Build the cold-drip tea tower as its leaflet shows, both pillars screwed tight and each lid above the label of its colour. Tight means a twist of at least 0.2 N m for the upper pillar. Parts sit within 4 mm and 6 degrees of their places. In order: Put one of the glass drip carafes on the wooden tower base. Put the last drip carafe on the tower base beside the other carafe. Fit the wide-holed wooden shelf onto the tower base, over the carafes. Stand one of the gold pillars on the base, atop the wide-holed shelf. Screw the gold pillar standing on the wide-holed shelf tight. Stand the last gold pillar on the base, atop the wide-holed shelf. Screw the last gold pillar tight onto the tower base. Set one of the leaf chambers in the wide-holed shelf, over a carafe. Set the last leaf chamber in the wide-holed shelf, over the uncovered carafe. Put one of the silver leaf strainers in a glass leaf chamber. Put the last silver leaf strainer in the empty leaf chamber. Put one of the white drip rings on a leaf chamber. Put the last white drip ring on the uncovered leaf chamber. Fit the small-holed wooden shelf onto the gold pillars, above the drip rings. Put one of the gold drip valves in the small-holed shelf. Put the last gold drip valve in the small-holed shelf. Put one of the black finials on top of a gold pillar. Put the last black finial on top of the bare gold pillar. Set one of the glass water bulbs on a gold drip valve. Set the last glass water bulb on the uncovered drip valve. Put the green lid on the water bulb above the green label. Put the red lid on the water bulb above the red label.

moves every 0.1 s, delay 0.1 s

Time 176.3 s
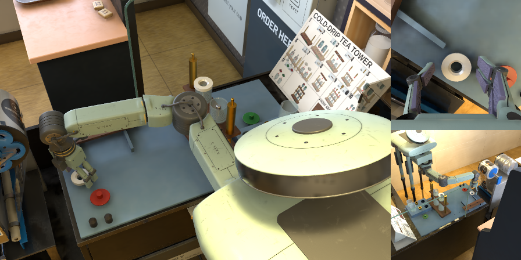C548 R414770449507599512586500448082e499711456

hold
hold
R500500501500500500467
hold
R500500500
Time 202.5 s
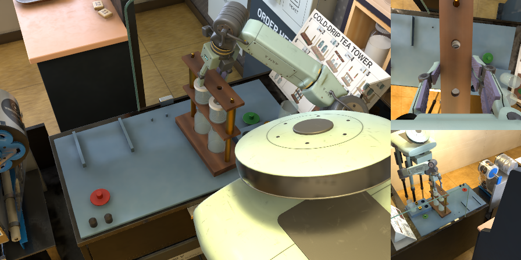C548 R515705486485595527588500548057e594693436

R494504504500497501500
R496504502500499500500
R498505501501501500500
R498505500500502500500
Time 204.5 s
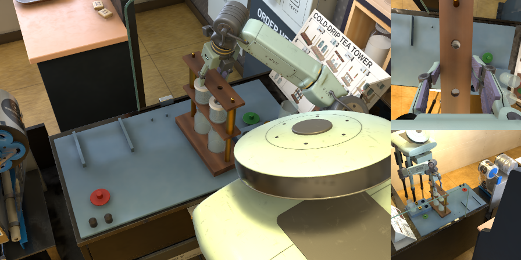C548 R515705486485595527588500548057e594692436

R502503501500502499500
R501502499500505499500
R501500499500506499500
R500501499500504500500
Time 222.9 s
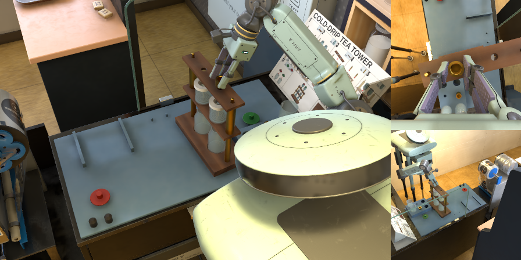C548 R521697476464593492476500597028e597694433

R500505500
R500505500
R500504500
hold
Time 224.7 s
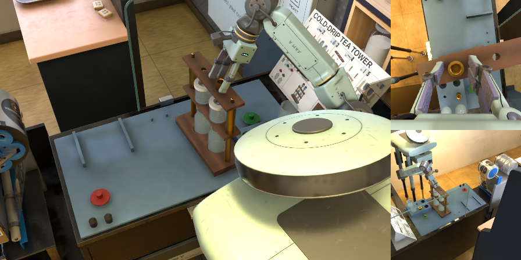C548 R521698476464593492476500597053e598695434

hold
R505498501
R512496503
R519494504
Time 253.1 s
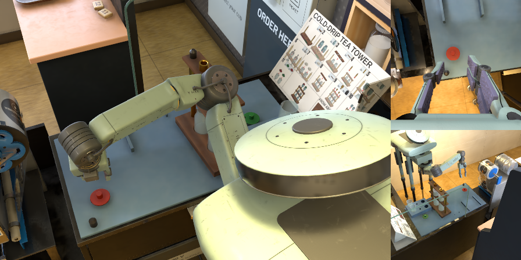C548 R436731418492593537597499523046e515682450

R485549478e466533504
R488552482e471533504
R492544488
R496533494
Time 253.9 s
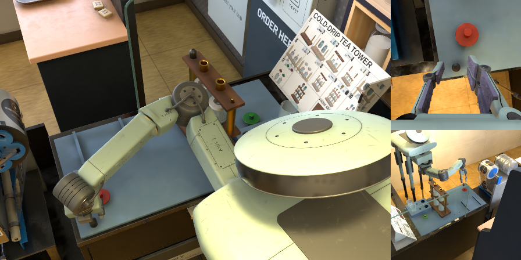C548 R430759408491593536597500524046e498697451

hold
R500509500
R500518500
R500525500
R500525500
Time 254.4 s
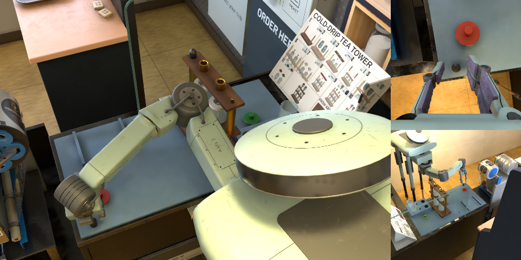C548 R430762408491593536597500524046e497699451

R501516500
hold
R500500499
hold
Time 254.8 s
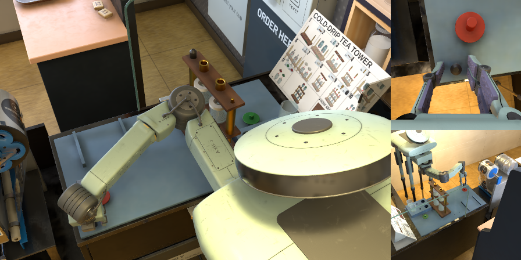C548 R430769408491593536597500524046e496702452

R500500500500501500467
hold
hold
hold
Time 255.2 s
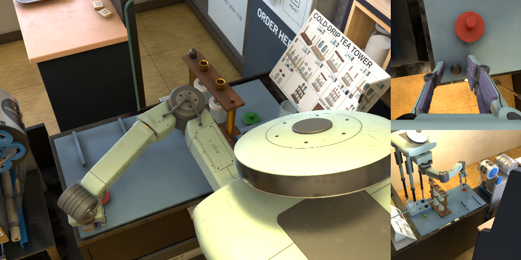C548 R430769408491593536597500523041e496702452

hold
hold
hold
hold
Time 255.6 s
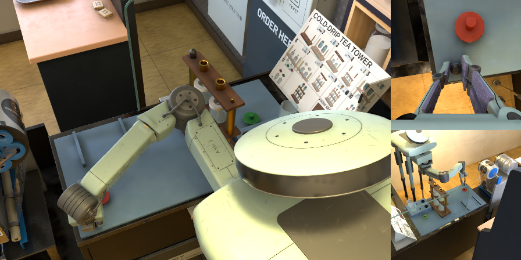C548 R430769408491593536597500523021e496702452

R500499500
R500492500
R500482500
R500466500500499500500
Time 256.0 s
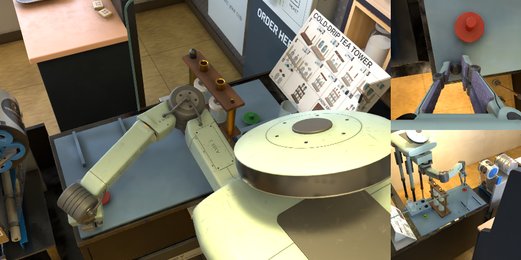C548 R430768408491593536597500523021e496701452

R500453500500498500500
R500445501500498500500e509479496
R500444501500497500500e508480495
R500444501500496500500e508479493
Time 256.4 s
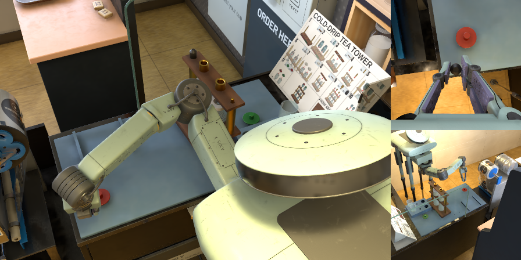C548 R430750408490593536597501525021e500693450

R502444501500496500500e509479493
R507445505500497499500e512481495
R514447510500497499500e518483498
R522451516500496500500e526486503
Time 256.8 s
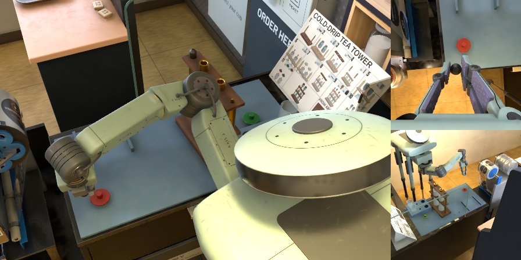C548 R431727409488593535595501530021e504685448

R529459521501496500500e532492507
R536468526501496499500e537499511
R541474529500496499500e541505514
R543480531500497499500e547506513
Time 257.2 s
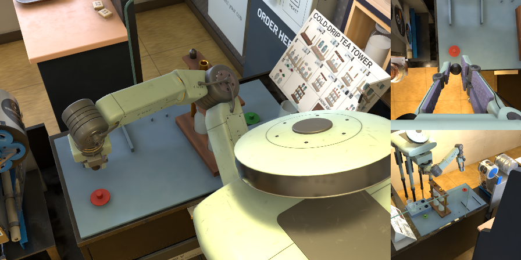C548 R443709417486593534593501536021e517682450

R545482532500497499500e553503509
R545483533500497499500e557501504
R545483532500496499500e557501500
R545483532500496499500e557502496
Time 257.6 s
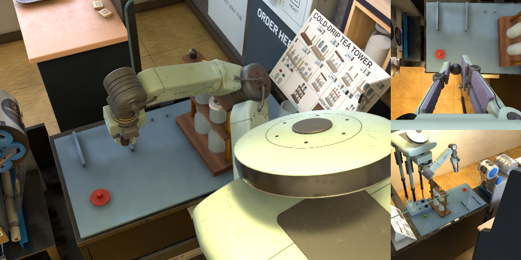C548 R461701429484593533591501541021e538684454

R546483532500496499500e557502492
R546484531500497499500e554503488
R547485530500498499500e553503485
R547486527e550504482
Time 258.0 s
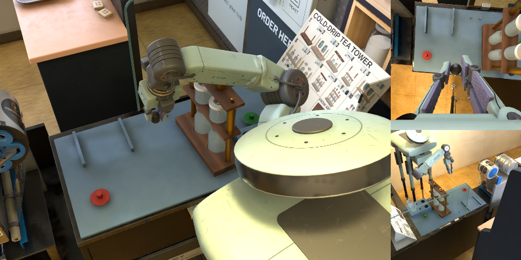C548 R480694442483593532589501546021e562685451

R550487526501499500500e550504478
R552489524e549505475
R553491521e547506472
R553494518e543507471
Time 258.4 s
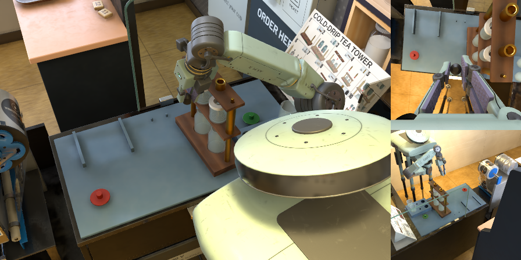C548 R501688453482593532588501548021e582687442

R553497517e540508469
R549504515e538508466
R541510512e534506464
R524515507e525501468
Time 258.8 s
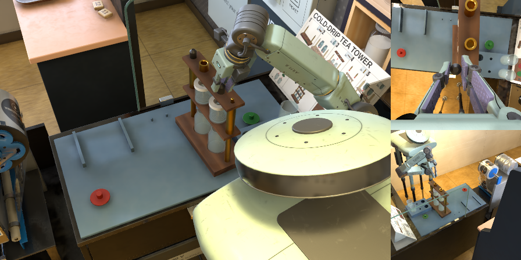C548 R522687459482593532588501548021e599691429

R510516503e516499476
R501511500e507498487
hold
R500500500
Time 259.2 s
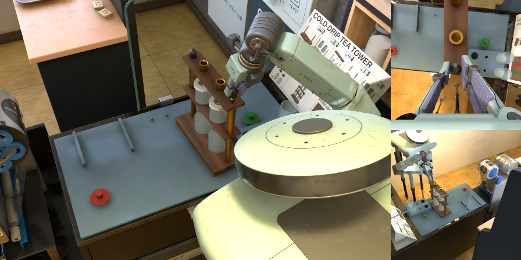C548 R529693461482593532588500548021e607691419

hold
hold
R500502500e501497496
R500504500500500499500e503495492
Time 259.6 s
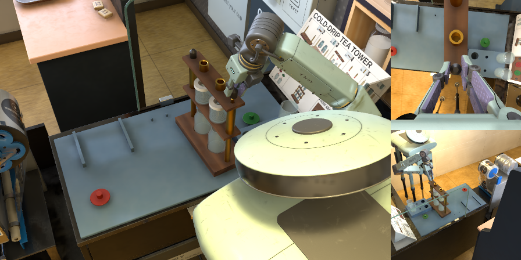C548 R529693461482593532588500548021e607691418

R500506500e504495489
R500506500e504496490
R501506500e503499494
R501506500
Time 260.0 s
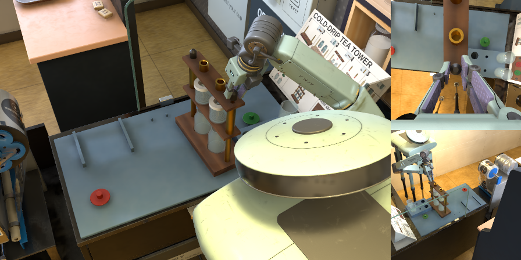C548 R529695461483593532588499548021e608690415

R500507500
R500499500
hold
hold
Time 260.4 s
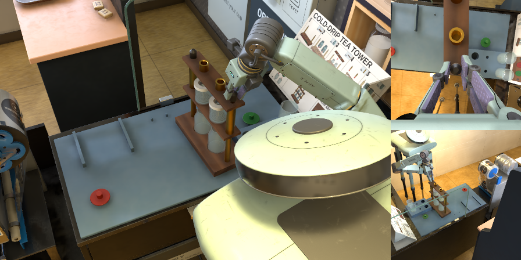C548 R529696461482593532588500548021e609690414

hold
hold
hold
R500494500e498500504
R500490500e496500507
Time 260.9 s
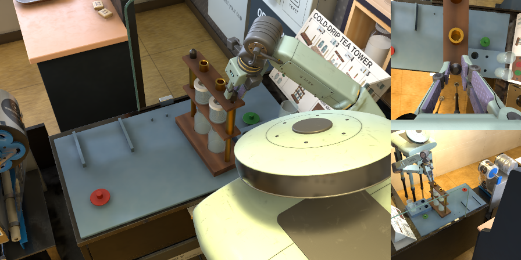C548 R529695461483593532588500548021e609689414

R500492500e496499506
hold
hold
hold
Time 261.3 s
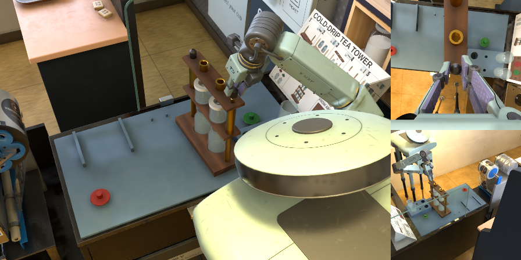C548 R529693461483593532588500548021e607689416

hold
hold
R500501500
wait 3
R503500495
R506500490
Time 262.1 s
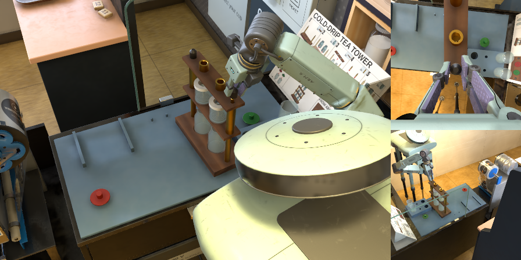C548 R529693461483593532588500548021e607689416

R508500485
R508500485e508499484
R506500490499500500500e506497486
hold
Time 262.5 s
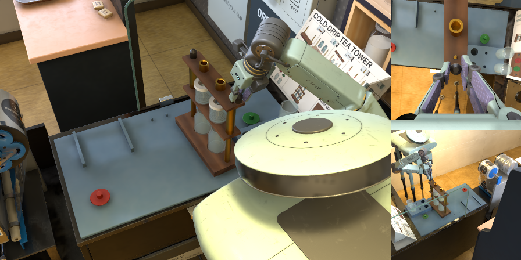C548 R532693455483593532588500548021e610690412

hold
hold
R497498504e497500507
R494496509e493500514
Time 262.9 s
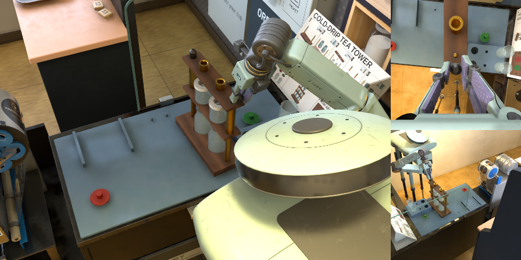C548 R532693455483593531588500548021e611690410

R491495515e490498517
R490496516e489499518
R493501511e495501510
R497506505e501501500
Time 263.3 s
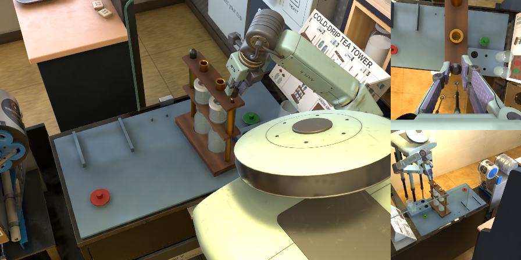C548 R528691461483593531588500548021e607689417

R500505501e504501495
hold
hold
R500501500
R500502500
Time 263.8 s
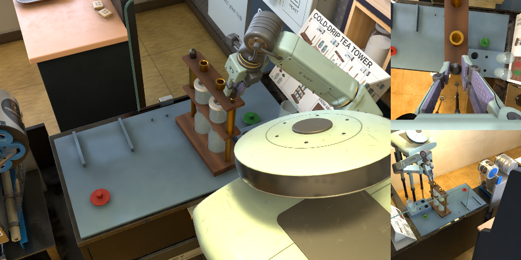C548 R528693461483593532588500548021e607689417

R500504499
R500506499
R500507500
R500506500500500501500
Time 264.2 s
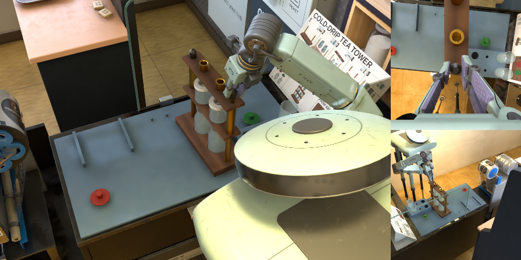C548 R528694461483593532588500548021e608690417

R500506500
R500506500
R500506500
R500506500
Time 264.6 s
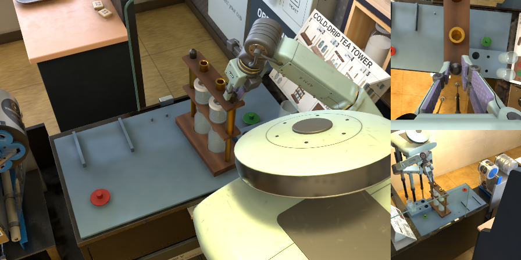C548 R528697461482593532588501548021e609692417

R500506500
R500504500
R500502500
hold
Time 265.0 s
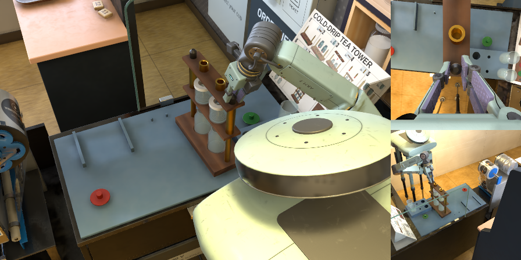C548 R528699461482593532588501548021e609693416

hold
R500500500
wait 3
R500500500500500500540
R500501500500500500540
R500502500500500500540
R500502500500500500540
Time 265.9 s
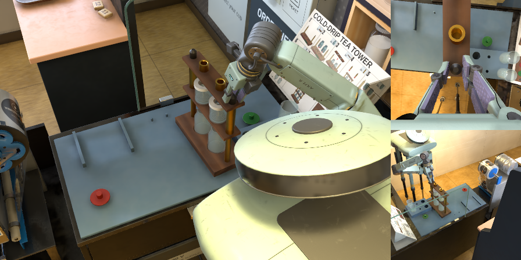C548 R528699461482593532588501548029e609693417

R500501500500500500540
R500501500500500500540
R500500500500500500532
hold
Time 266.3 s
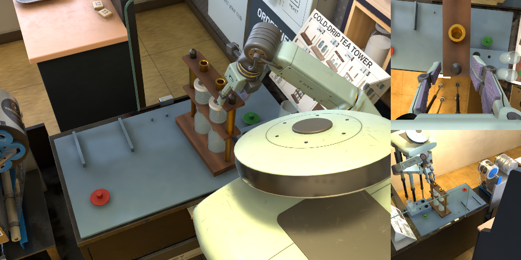C548 R528700461482593532588501548064e609693416

hold
hold
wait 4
R500499500
R500493500
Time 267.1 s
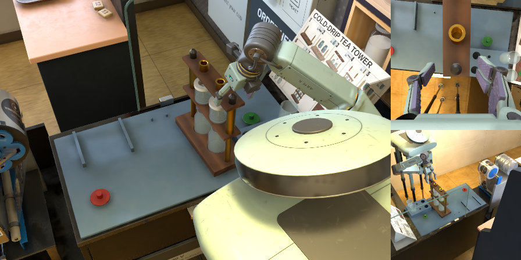C548 R528699461482593532588501548082e609693416

R500486500
R501480501
R504478503e493493505
R514483511501501500500e499497499
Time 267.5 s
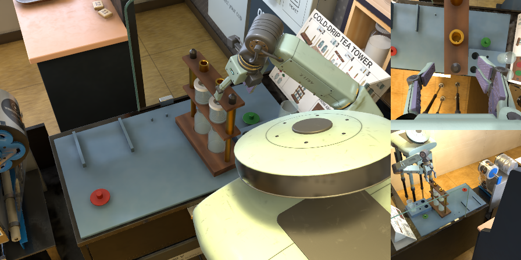C548 R529693461482593532588501548082e608690417

R526491519501502500500e507499488
R537499526502504500500e513502479
R542506530503505501500e516509480
R543516531503506502500e517518483
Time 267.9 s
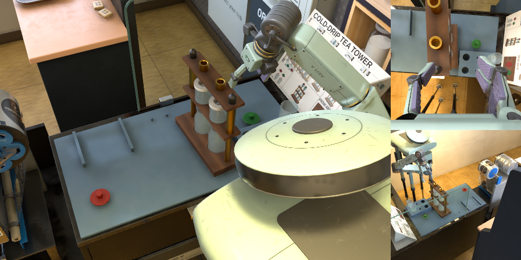C548 R540690469483593534590500545082e610690413

R542525530503506501500e518516477
R538532527504506501500e517518477
R534536524504506501500e516524482
R533540523504506501500e516531487
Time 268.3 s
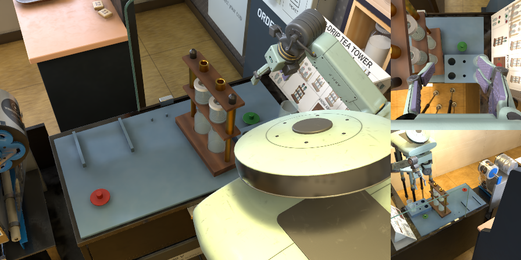C548 R557701481484591539593501537082e616696405

R532541522504506501500
R532543522504507501500
R531543522504507501500
R527543520503505500500
